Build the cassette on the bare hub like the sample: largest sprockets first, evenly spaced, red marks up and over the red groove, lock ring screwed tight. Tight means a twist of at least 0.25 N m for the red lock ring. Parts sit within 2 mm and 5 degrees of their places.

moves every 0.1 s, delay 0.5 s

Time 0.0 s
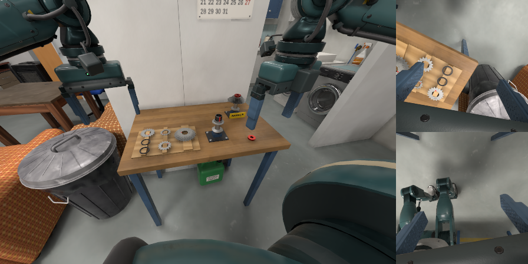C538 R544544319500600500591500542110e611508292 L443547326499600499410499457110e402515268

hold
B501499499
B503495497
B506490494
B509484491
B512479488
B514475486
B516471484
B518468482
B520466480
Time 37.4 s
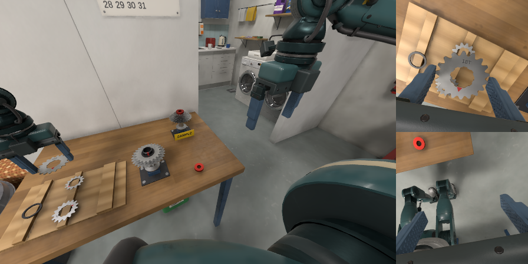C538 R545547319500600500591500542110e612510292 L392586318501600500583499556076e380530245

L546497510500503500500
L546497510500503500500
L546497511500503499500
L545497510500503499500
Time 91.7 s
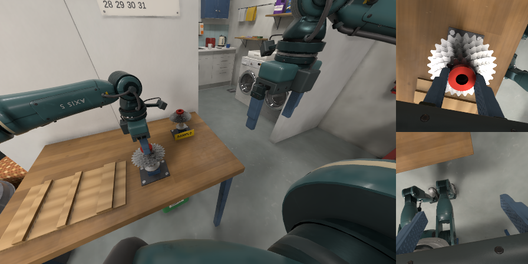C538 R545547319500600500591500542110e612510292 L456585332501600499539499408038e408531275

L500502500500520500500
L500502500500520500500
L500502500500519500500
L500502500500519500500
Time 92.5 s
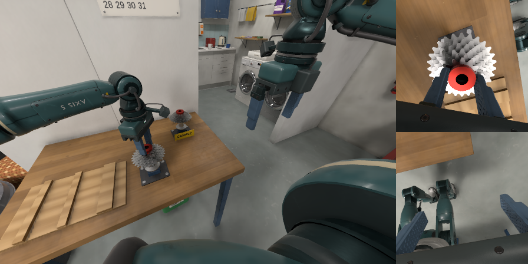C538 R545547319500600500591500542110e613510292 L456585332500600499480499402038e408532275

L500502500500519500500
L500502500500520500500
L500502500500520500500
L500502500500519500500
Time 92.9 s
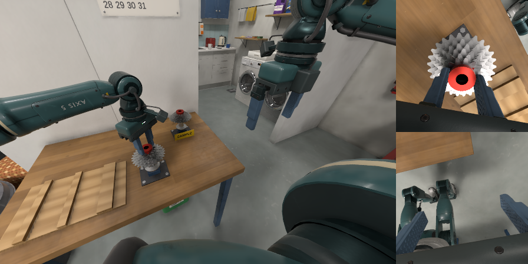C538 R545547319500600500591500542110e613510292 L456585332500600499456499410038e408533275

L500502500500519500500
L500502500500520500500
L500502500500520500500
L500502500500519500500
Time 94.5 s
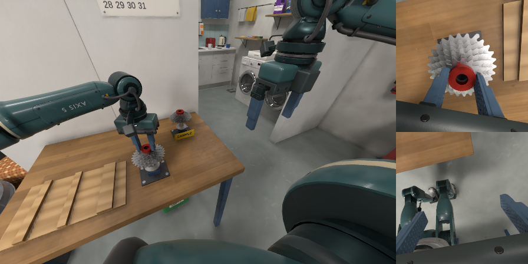C538 R545547319500600500591500542110e613510292 L456586332499600500400499506038e407535275

L500502500500513500500
L500502500500509500500
L500502500500505500500
hold
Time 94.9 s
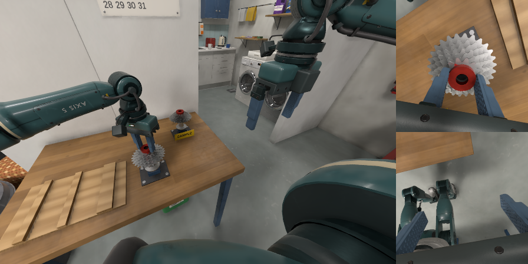C538 R545547319500600500591500542110e612510292 L456586332499600500406499533038e407535275

hold
hold
L500501500
L500500501
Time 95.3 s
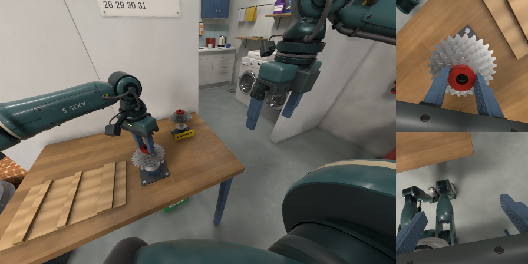C538 R545547319500600500591500542110e613510292 L456586332499600500412499547038e407536275

L500499501
hold
hold
L500498501
hold
hold
L500498501500500500514
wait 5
L501501499500492500500
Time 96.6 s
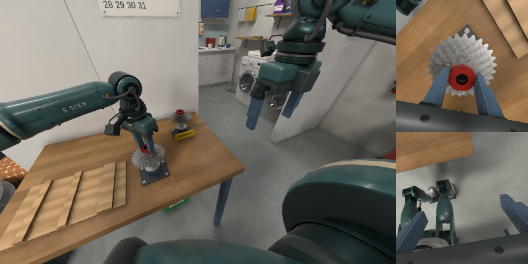C538 R545547319500600500591500542110e613510292 L456585333499600500412499547045e408535276

L501501499500484500500
L500501499500476500500
L500500499500469500500
L500500500500459500500
L499500500500452500500e500493499
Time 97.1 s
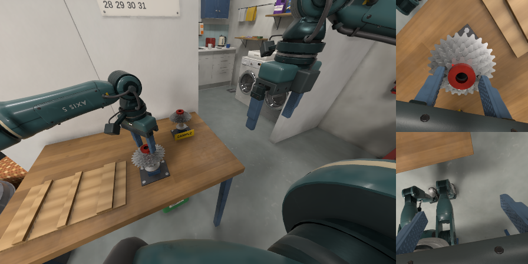C538 R545547319500600500591500542110e613510292 L456585333499600500411499546052e408535276

L499500500500448500500
L500500500500447500500
L500500500500448500500
L500500500500448500500
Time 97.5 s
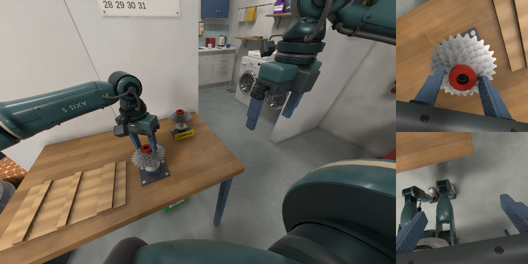C538 R545547319500600500591500542110e612510292 L456585332499600500400499509052e407535275

L500500500500447500500
L500500500500447500500
L500500501500447500500
L500500500500447500500
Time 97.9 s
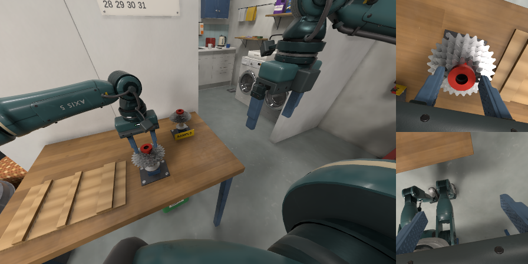C538 R545547319500600500591500542110e612510292 L456585332499600499422499438052e408532275

L500500500500447500500
L500499500501447500500
L500500500501447500500
L500500500500447500500
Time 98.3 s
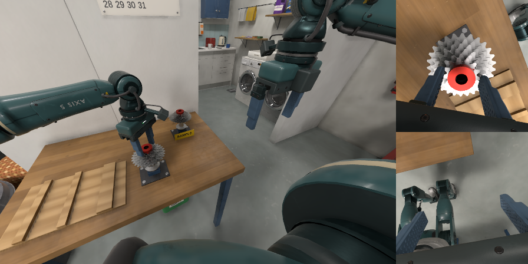C538 R545547319500600500591500542110e612510292 L456585332500600499477499403052e408532275

L500500500500447500500
L501500500500448500500e501493499
L500500499500447500500
L500500499500447500500
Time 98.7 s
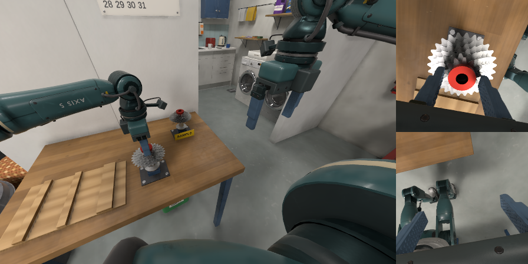C538 R545547319500600500591500542110e612510292 L456585332501600499552499414052e408530275

L500500500500447500500
L500500500500448500500
L500500500500448500500
L500500500500447500500
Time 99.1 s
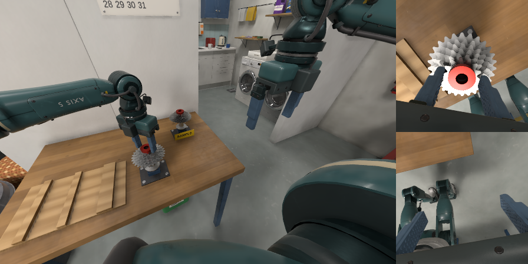C538 R545547319500600500591500542110e613510292 L456585332501600500599499484052e408528275

L500500500500447500500
L500500500500447500500e503491499
L500500500500447500500
L500500500500448500500
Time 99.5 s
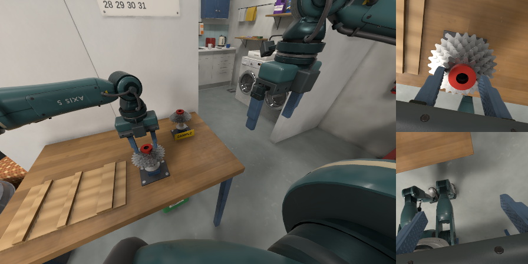C538 R545547319500600500591500542110e613510292 L456585332500600501587499549052e408526274

L500500500500455500500
L500500500500463500500
L500500500500472500500
L500501500500480500500
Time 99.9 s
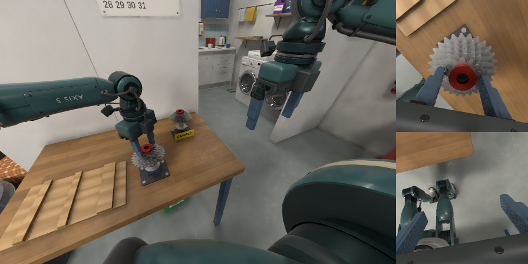C538 R545547319500600500591500542110e612510292 L456585332500600501519499598052e409523274

L500501500500489500500
hold
hold
L500500500500501500460
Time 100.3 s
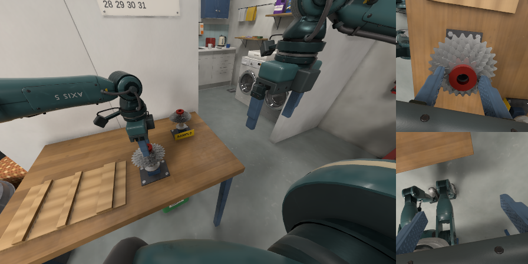C538 R545547319500600500591500542110e612510292 L456585332499600501459499591052e410520274

L500500500500500500460
L500500500500500500460
L500500499500500500460
hold
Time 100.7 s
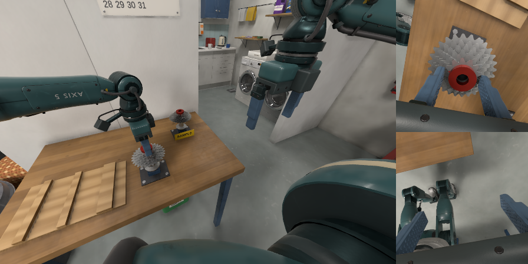C538 R545547319500600500591500542110e612510292 L456585332499600501446499584052e410520274

L500500499
hold
hold
hold
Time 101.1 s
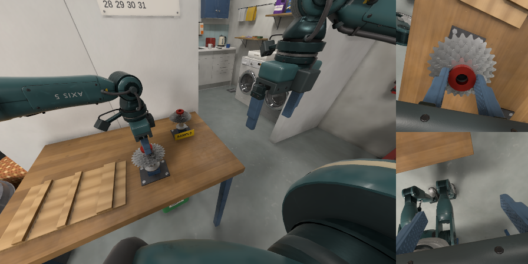C538 R545547319500600500591500542110e612510292 L456585333499600501447499585038e410520273

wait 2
L500500499500507500500
L500500499500516500500
L500500499500525500500
L500500499500531500500
L501500499500536500500
L501500499500539500500
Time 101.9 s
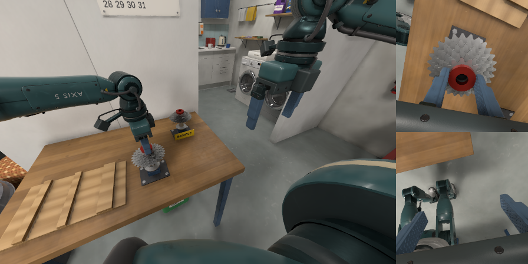C538 R545547319500600500591500542110e612510292 L456585332499600501449499586038e410520273

L501500499499541500500
L501500499499542500500
L501500499500541500500
L501500499500541500500
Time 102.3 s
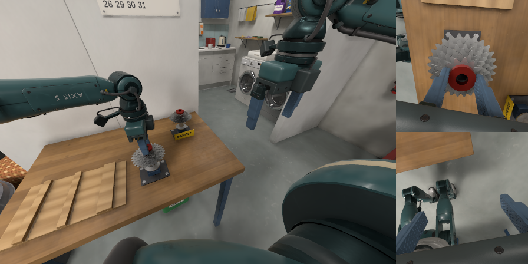C538 R545547319500600500591500542110e612510292 L456585333499600501482499598038e410522274

L501500499499541500500
L501500499499541500500
L501500498500541500500
L500500498500542500500
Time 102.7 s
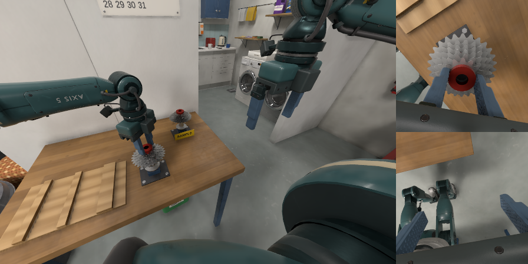C538 R545547319500600500591500542110e613510292 L456585333500600501546499589038e409525274

L500500498499542500500
L501499498499541500500
L501499499500541500500
L500499499500542500500
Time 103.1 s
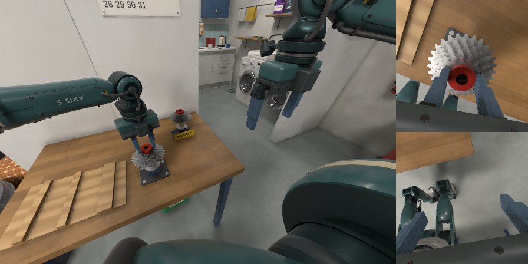C538 R545547319500600500591500542110e613510292 L456585333501600501587499549038e408527274

L500499499500542500500
L500499499500541501500e500500500
L500499499500541501500
L500499499500541500500
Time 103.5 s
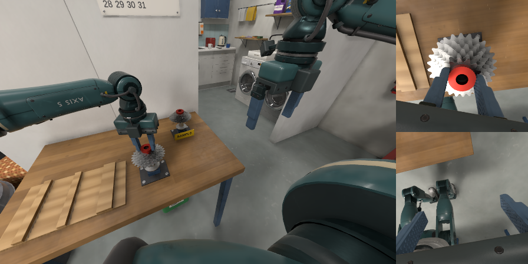C538 R545547319500600500591500542110e612510292 L456585332501600500600499499038e408528274

L500499499500541500500
L500499499500541500500
L500499499500541500500
L500499499500541500500
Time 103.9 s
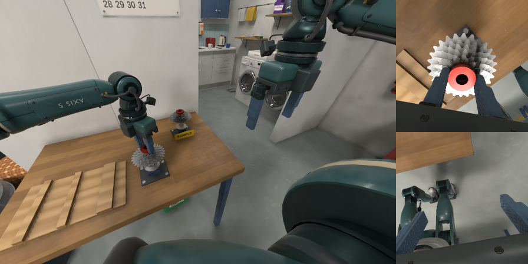C538 R545547319500600500591500542110e613510292 L456586332501600500578499437038e408530275

L500499499500541500500
L500499499500541500500
L500499499500542500500
L500499499500542500500
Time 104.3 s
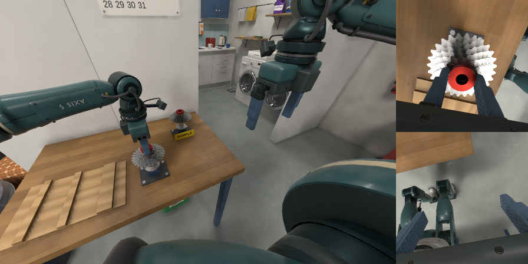C538 R545547319500600500591500542110e613510292 L456586332501600499537499407038e408531275

L500499499500541500500
L500499499500541500500
L500499499500541500500
L500499499500541500500
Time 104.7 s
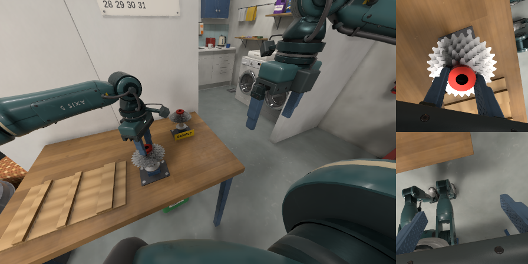C538 R545547319500600500591500542110e613510292 L456586332500600499472499404038e407533275

L500499499500541500500
L500499499500541500500
L500499499500541500500
L500499499500541500500
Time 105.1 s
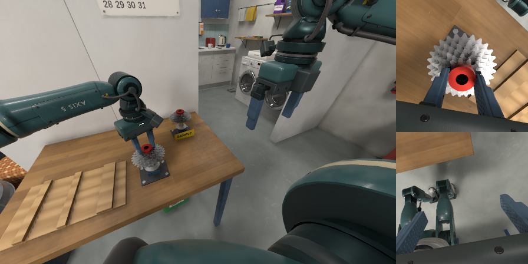C538 R545547319500600500591500542110e613510292 L456586332500600499424499435038e407534275

L500499499500539500500
L500499499500535500500
L500499499500528500500
L500499499500521500500
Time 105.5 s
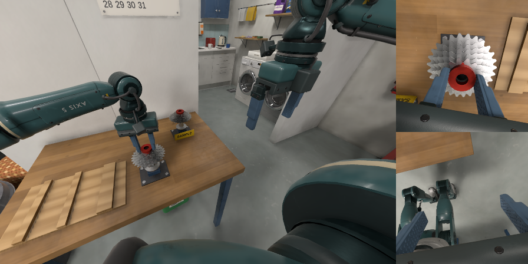C538 R545547319500600500591500542110e613510292 L456586332499600500401499488038e407535275

L500500499500512500500
L500500499500505500500e500497500
hold
hold
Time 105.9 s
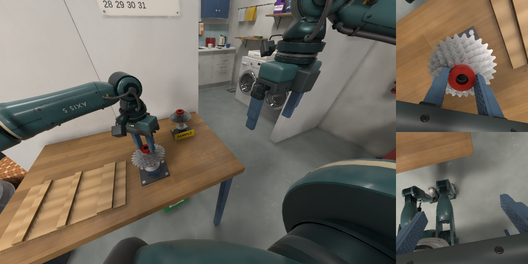C538 R545547319500600500591500542110e613510292 L456586332499600500406499533038e407536275

L500500499500500500514
hold
hold
hold
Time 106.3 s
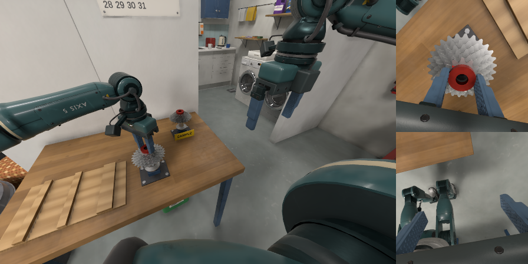C538 R545547319500600500591500542110e613510292 L456586332499600500411499546038e407535275

hold
hold
L500499501500493500500
L501499501500485500500
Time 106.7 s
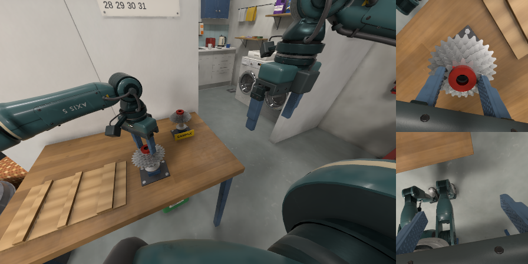C538 R545547319500600500591500542110e613510292 L456586332499600500411499546052e407535275

L501499500500476500500
L500500500500469500500
L499500500500460500500
L500500500500452500500
L500500500500448500500
L500500500500447500500
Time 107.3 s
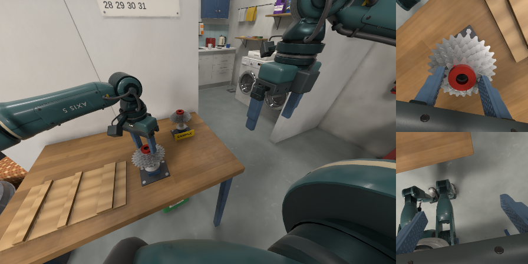C538 R545547319500600500591500542110e613510292 L456586332499600500406499533052e408535275

L500500500500447500500
L500500500500446500500
L500500500500447500500e500494499
L500499500501447500500
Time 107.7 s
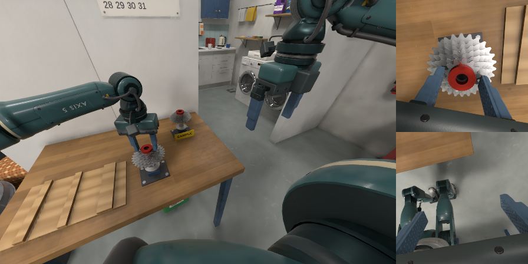C538 R545547319500600500591500542110e613510292 L456586332499600499404499472052e407535275

L500499500500447500500
L500500500500447500500
L500500500500447500500
L500500500500447500500
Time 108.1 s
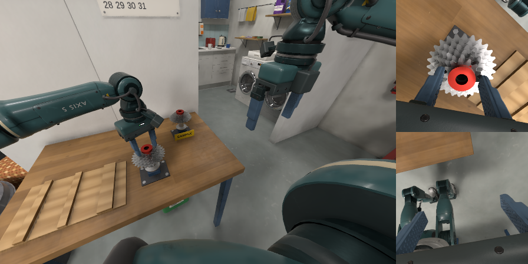C538 R545547319500600500591500542110e613510292 L456586332500600499451499413052e408533275

L500500500500447500500
L500500500500447500500
L500500500500448500500
L500500500500447500500e501493499
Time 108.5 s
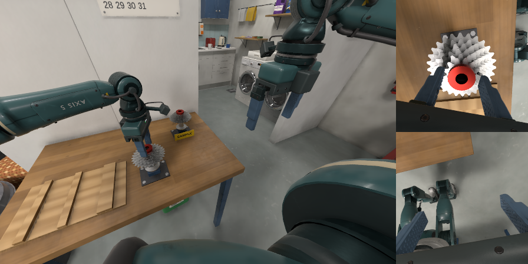C538 R545547319500600500591500542110e613510292 L456586332500600499525499403052e408531275

L500500500500447500500
L500500500500447500500
L500500500500447500500
L500500500500447500500
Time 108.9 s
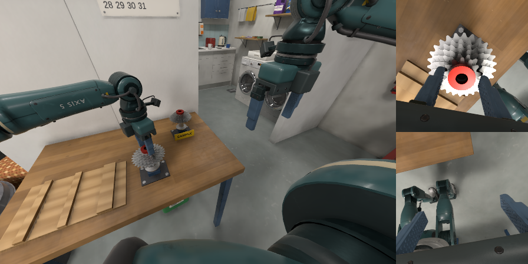C538 R545547319500600500591500542110e613510292 L456586332501600500580499440052e408530275

L500500500500447500500
L500500500500448500500
L500500500500448500500
L501500500500447500500
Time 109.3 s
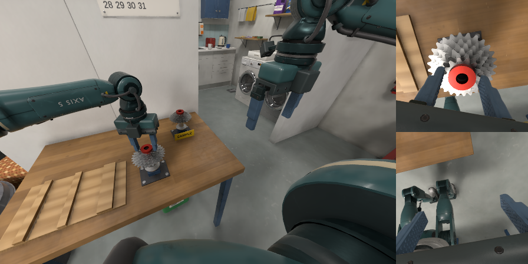C538 R545547319500600500591500542110e613510292 L456586333501600500597499522052e408527274

L501500499500447500500e503491499
L500500499500449500500
L499500500500455500500
L499500500499463500500
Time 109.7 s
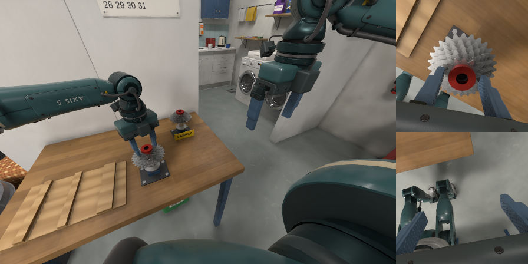C538 R545547319500600500591500542110e613510292 L456586333500600501555499584052e409525274

L500500500499472500500
L500499500500480500500
L500499500500489500500
hold
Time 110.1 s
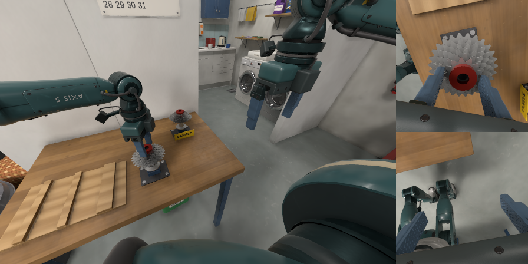C538 R545547319500600500591500542110e612510292 L456586332500600501491499600052e409523274

hold
L500500500500500500460
L500500500500500500460
L500500500500500500460
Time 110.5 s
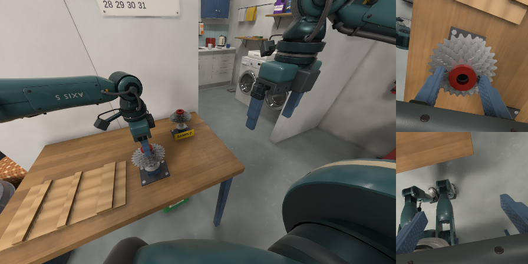C538 R545547319500600500591500542110e612510292 L456585332499600500448499585052e410521274

L501500500500500500461
hold
hold
hold
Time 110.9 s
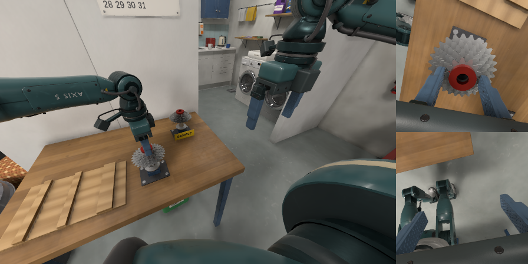C538 R545547319500600500591500542110e612510292 L456585332499600500446499584043e410521274

hold
L501500500500508500500
L501500500500516500500
L501500500500524500500
L501500500500531499500
L501500500500536499500
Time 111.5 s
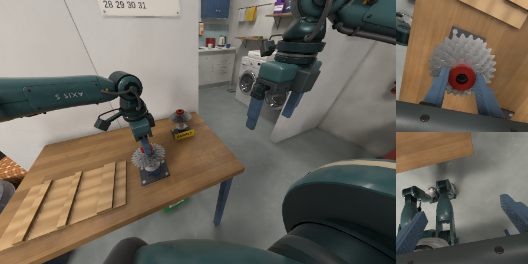C538 R545547319500600500591500542110e613510292 L456585333499600500446499584038e410521274

L501500499500539500500
L501500499500541500500
L501500499500541500500
L501500500500541500500
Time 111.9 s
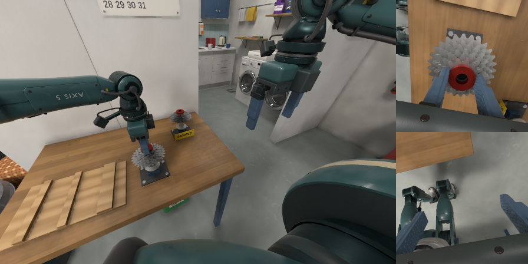C538 R545547319500600500591500542110e613510292 L456585333499600501476499597038e410522274

L501500500500541500500
L501500499500542500500
L501500499500542500500
L501500499500541500500
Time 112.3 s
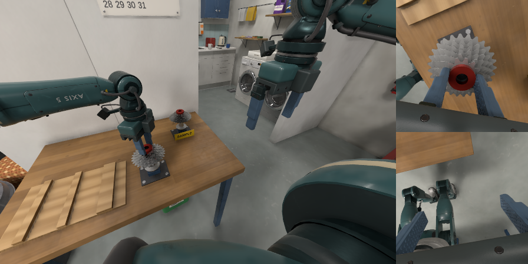C538 R545547319500600500591500542110e613510292 L456585333500600501532499595038e409524274

L501500499499541500500
L501500499499541500500
L501500499500541500500
L500500499500542500500
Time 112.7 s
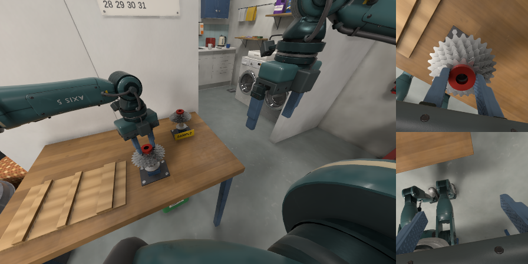C538 R545547319500600500591500542110e613510292 L456585333500600501579499561038e408526274

L500500499500541500500
L500500499500541500500
L500500499500541500500
L500500499500541500500e500500500
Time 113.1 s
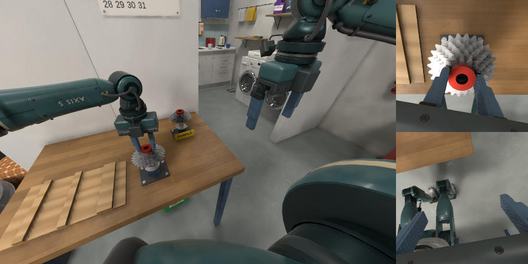C538 R545547319500600500591500542110e613510292 L456585333501600500599499514038e408528275

L500500500500541500500
L500500500500541500500
L500500500500541500500
L500500500500540500500
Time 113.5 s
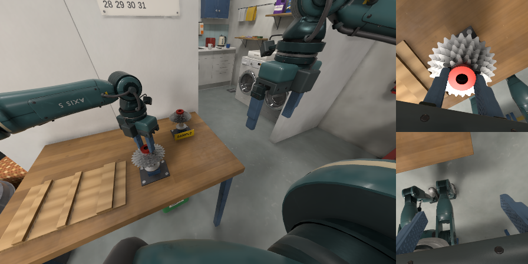C538 R545547319500600500591500542110e612510292 L456585333501600500590499456038e408530275

L500500499500540500500
L500500500500540500500
L500500500500541500500
L500500500500541500500
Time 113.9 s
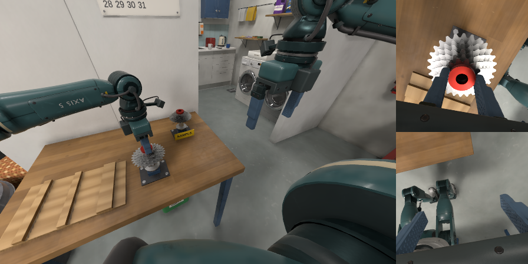C538 R545546319500600500591500542110e612510292 L456585332501600500543499410038e408531275

L500500500500540500500
L500500500500540500500
L500500500500540500500
L500500500500541500500
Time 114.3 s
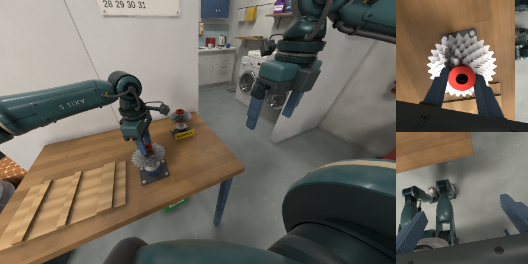C538 R545546319500600500591500542110e612510292 L456585332500600499486499401038e408532275

L500500501500540500500
L500500500500540500500
L500500500500540500500
L500500500500541500500
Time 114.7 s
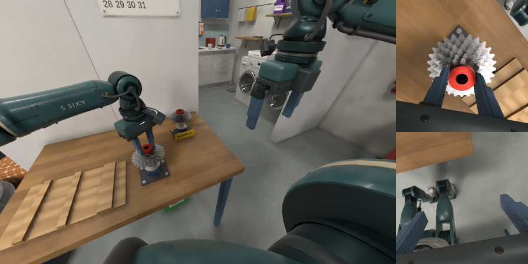C538 R545546319500600500591500542110e612510292 L456585332500600499439499421038e407533275

L500500500500541500500
L501500500500538500500
L501500500500534500500
L501500500500527500500
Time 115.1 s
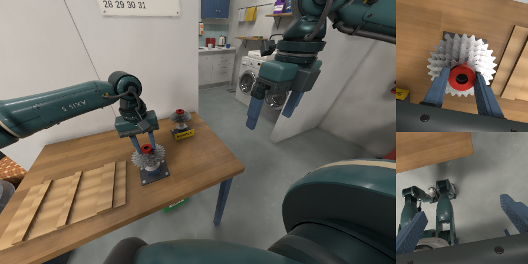C538 R545546319500600500591500542110e612510292 L456585332499600499403499475038e407535275

L501500500500520500500
L501500500500511500500
hold
L501500500500501500500
